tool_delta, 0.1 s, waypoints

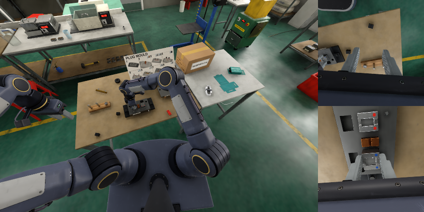R -195 720 420, 0 100 0, 34 0 -94, 34. L -451 469 209, 0 100 0, -100 0 -3, 46. Base. Camera 786, 0 86 50, 100 0 0

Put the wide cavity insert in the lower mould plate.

R500500510500500501491 L500500500500500501500 B500499500
